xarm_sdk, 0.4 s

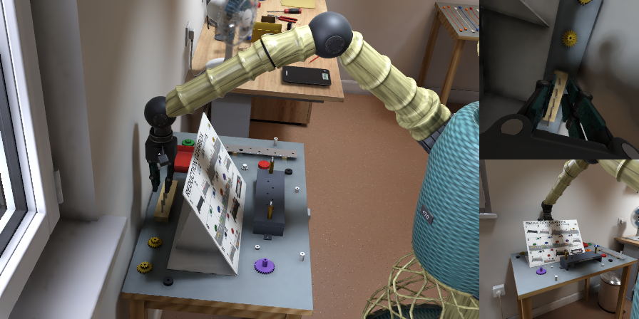R 900 -261 144, -1 1 -100, 95 -31 -1, 22. Camera 1021 1069 1123, -21 -81 -55, -98 21 7
arm.set_servo_cartesian([900.0, -260.8, 144.0, -179.3, -0.1, 72.1])
arm.set_gripper_position(168)

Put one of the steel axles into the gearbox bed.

arm.set_servo_cartesian([906.0, -263.5, 108.1, -179.6, -0.2, 72.0])
